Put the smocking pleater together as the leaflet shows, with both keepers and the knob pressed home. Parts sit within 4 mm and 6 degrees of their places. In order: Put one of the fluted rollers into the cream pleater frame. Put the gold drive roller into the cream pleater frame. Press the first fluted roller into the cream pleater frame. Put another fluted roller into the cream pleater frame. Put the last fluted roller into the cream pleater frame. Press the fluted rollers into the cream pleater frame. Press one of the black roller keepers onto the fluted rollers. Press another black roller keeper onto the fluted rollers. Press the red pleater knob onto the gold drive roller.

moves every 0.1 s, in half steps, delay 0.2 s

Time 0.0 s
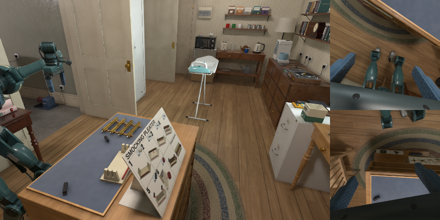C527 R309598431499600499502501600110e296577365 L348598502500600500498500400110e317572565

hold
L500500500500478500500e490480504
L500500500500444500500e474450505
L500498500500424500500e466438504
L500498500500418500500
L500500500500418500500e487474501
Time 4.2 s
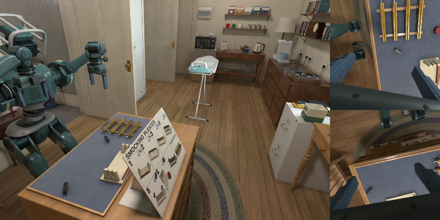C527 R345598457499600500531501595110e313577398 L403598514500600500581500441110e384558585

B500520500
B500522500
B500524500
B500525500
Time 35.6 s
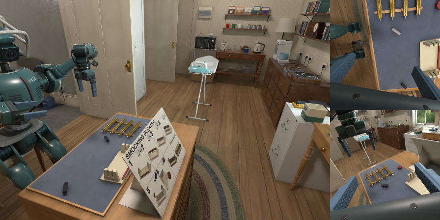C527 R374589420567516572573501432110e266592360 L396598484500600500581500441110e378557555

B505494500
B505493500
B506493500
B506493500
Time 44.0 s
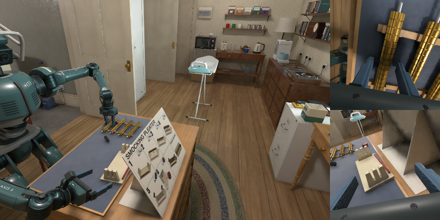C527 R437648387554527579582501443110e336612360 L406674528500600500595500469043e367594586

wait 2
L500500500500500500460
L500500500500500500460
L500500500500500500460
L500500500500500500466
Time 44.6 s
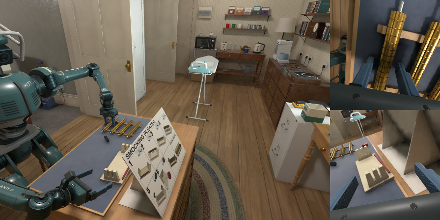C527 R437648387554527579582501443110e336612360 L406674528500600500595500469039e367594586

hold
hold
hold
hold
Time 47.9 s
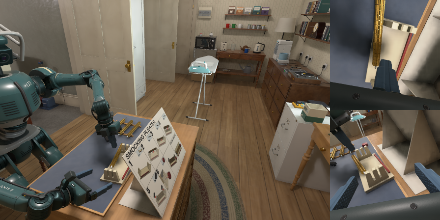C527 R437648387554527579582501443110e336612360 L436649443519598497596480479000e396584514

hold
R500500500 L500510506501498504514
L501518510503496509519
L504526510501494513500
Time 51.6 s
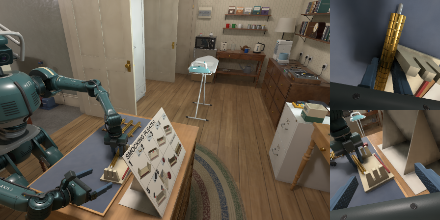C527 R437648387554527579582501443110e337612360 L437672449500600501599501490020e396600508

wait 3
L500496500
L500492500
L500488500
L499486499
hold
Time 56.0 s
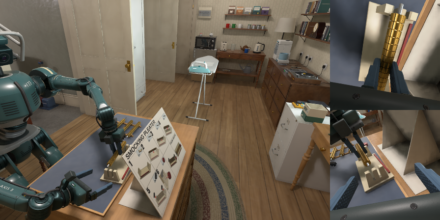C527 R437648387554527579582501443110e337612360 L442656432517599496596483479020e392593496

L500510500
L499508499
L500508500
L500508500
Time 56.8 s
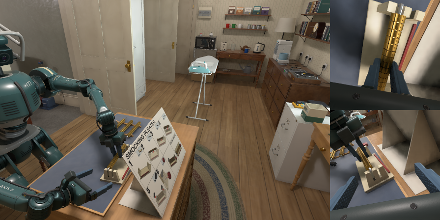C527 R437648387554527579582501443110e337612360 L442661432517599496596483479020e392595496

L500508500
L500508500
L501508501
L501508501
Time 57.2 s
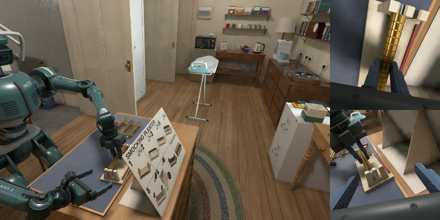C527 R437648387554527579582501443110e337612360 L442663432516599496596483479020e392597496

L501508501
L499508501
L499506501
L500508500
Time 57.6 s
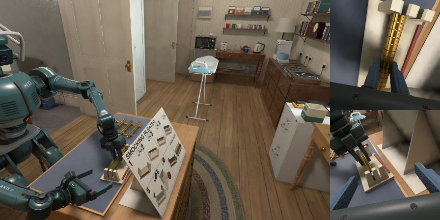C527 R437648387554527579582501443110e337612360 L442666432516599496596483479020e392598496

L500508500
L500506500
L500504500
L500504500
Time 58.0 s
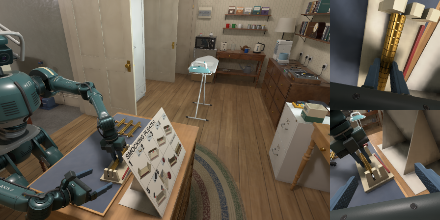C527 R437648387554527579582501443110e337612360 L442668432516599496596483479020e392599495

L500502500
L500502500
L500504500
L500504500
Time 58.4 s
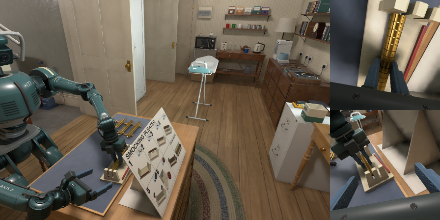C527 R437648387554527579582501443110e337612360 L442669432516599496596483479020e392600495

L500506500
L500498500500500500500
hold
hold
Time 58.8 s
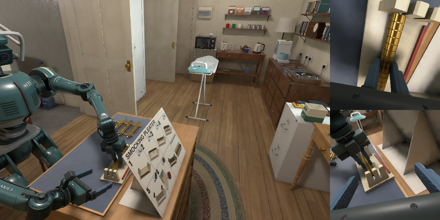C527 R437648387554527579582501443110e337612360 L442669432517599497596483479020e392600495

hold
hold
hold
L500500500500500500515
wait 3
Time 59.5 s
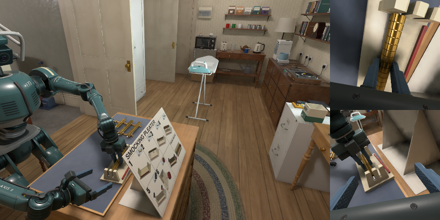C527 R437648387554527579582501443110e337612360 L442669432517599497596483479031e392600495

hold
hold
L497480500
L494458503
L490436507
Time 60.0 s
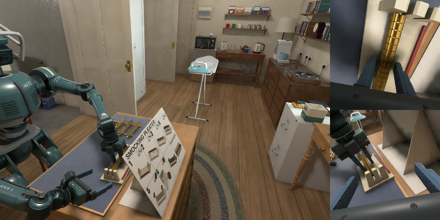C527 R437648387554527579582501443110e337612360 L442668432517599497596483479035e392599495

L487430512500500500505
L483438532499500501500
L480458554500502503500
L482480572501502504497
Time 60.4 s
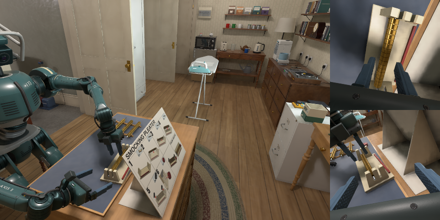C527 R437648387554527580582501443110e337612360 L439654436517598496596483479040e394590503

L483498579503502506500
L486506582503502506500
L484508580503502506500
L484508580503502506500
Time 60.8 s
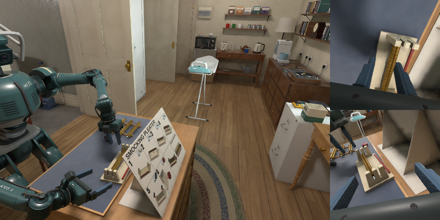C527 R437648387554527580582501443110e337612360 L436652452514599497596486477037e397586521

L485506577501502504500
L485504577500504506504
L485504577501504507500
L483504579e483494567
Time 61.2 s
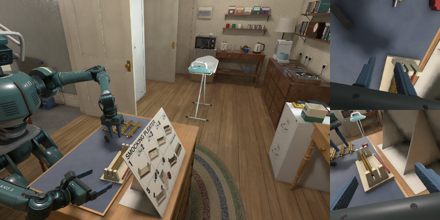C527 R437648387554527580582501443110e337612360 L432653469511599497596489475039e396586538

L480504579501502504500
L480504579503502506500
L483504579503502506500
L485504577501502504500
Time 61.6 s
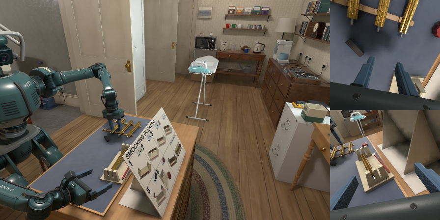C527 R437648387554527580582501443110e337612360 L428654487507600498596493473041e391585554

L485504577501502504503
L483502579503502506500
L483502579503504506497
L482504580
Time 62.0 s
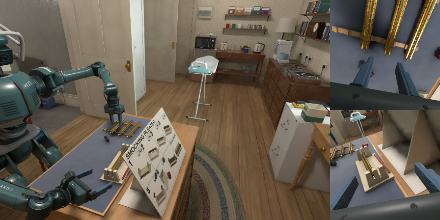C527 R437648387554527580582501443110e337612360 L425655504504600499596496471044e384587568

L483508581501502504500
L485524569501502504500e463508543
L488544552
L493562528501500501500
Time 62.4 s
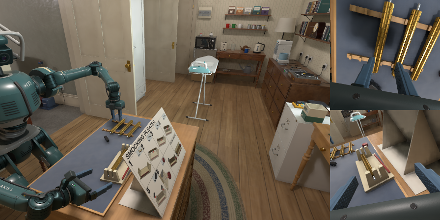C527 R437648387554527579582501443110e337612360 L421657521501600499595499469039e375589579

L497572508501500501500
L500560500501500501504
L499540499
L499518499500500500497
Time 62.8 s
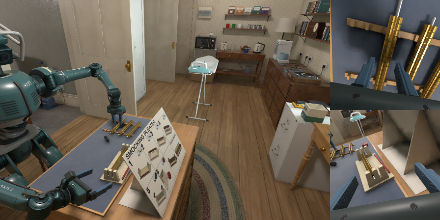C527 R437648387554527579582501443110e337612361 L420671524500600500595500469043e375593580

L500506500
hold
hold
hold
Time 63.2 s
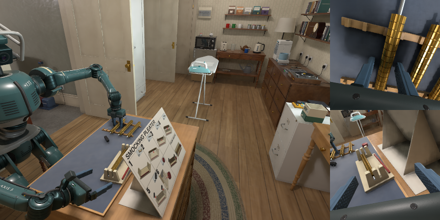C527 R437648387554527579582501443110e337612361 L420673524500600500595500469040e376594579

hold
L500498500500500500460
hold
hold
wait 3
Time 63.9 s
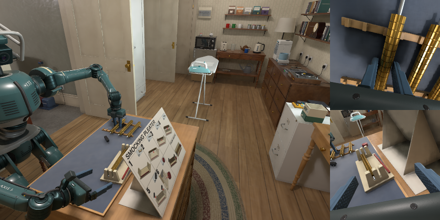C527 R437648387554527579582501443110e337612361 L420673524500600500595500469020e376594579

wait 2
L499492499
L499480499
L500466494
L503460492
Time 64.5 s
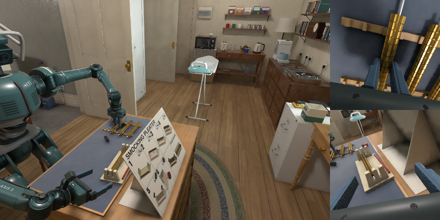C527 R437648387554527579582501443110e337612361 L420672524499600500595501469020e375594579

L508464482499500496500
L511474471
L510486464499498496500
L510494461499498496500e521490475
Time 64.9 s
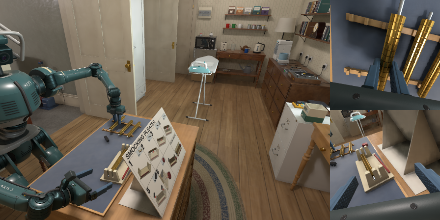C527 R437648387554527579582501443110e337612361 L421665520501600500595499469020e377592578

L508496462499498496500
L508494462499498496500
L507494461
L506496462499500496500
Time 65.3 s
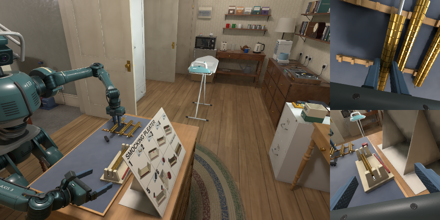C527 R437648387554527579582501443110e336612360 L423665512504600499595496471020e381591573

L507496463499498496500
L508496462499498496500
L509496459499498496500
L507494461499498496500
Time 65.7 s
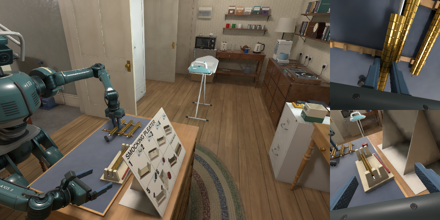C527 R437648387554527579582501443110e336612360 L425664503507600498596493472020e385590567

L508494462
L510494464499500496500
L508496462499498496500
L508496462499498496500e514492471
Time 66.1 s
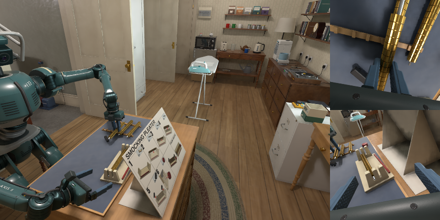C527 R437648387554527579582501443110e336612360 L427664495510600498596490473020e389590561

L505496470
L505496482499500499500
hold
hold
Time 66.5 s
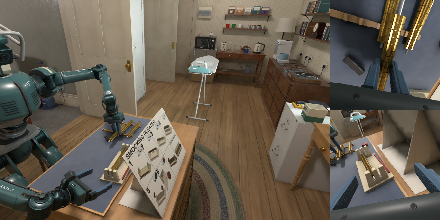C527 R437648387554527579582501443110e337612360 L428664488511599497596488474020e391589555

hold
L502492490500500497500
L504490477500498497500
L505488468499498496500
L508488465499498496500
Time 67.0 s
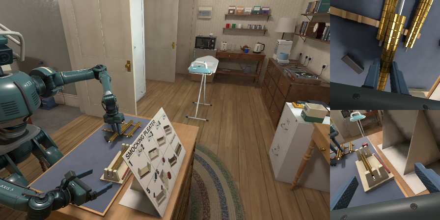C527 R437648387554527579582501443110e337612361 L429663487513599497596487474020e392589553

L508488465499498496500
L507486463499498496500
L507486463499498496500
L508484462497498494500
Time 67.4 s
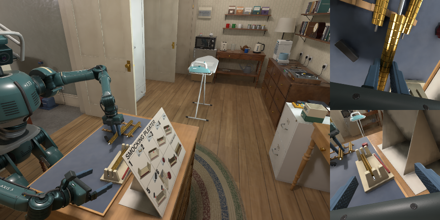C527 R437648387554527579582501443110e337612360 L430662480515599496596485475020e394589549

L508484462497498494500
L508484462500498494500
L508486462500498494500
L508486462499500496500
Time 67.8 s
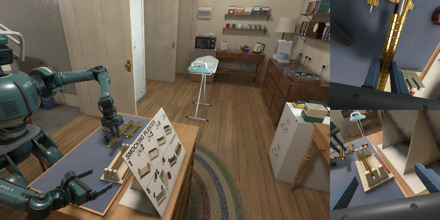C527 R437648387554527579582501443110e337612360 L432659471519598496595481477020e396588540

L510488464497500494500
L510488464497498494500
L510488464
L513488464
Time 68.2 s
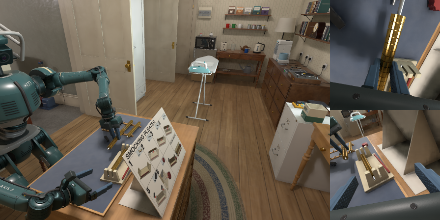C527 R437648387554527579582501443110e337612360 L434657463523597495595477478020e397587533

L513492464
L515492464
L515492464
L514494462
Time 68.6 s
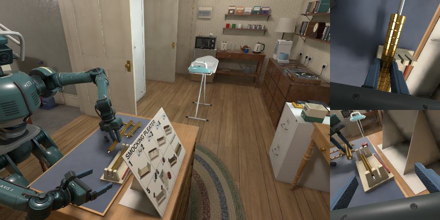C527 R437648387554527579582501443110e337612360 L437655456523597495595476479020e397588527

L514498462
L514498465
L515496464
L514494462
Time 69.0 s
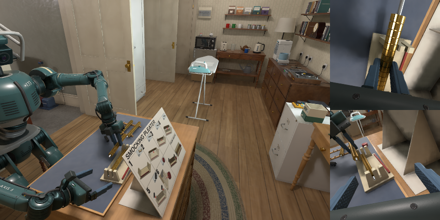C527 R437648387554527579582501443110e337612360 L441655447523597495595476479020e397590515

L514496462
L515500464
L515502464
L514502465
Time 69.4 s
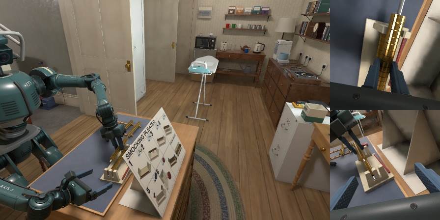C527 R437648387554527579582501443110e337612360 L444655438523597495595476479020e395592505

L511500473
L508498485
hold
L501498499
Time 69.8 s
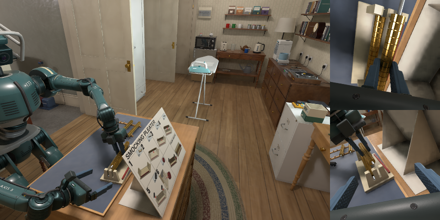C527 R437648387554527579582501443110e337612360 L447656432523597495595476479020e392594496

L500498500
hold
hold
L500500500
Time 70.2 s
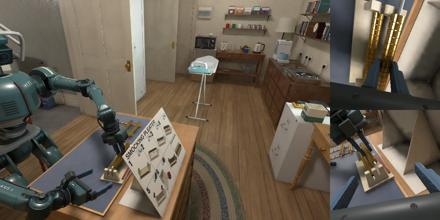C527 R437648387554527579582501443110e337612360 L447656431523597495595476479020e392595496

L501504499
L500508497
L500508500
L500508500
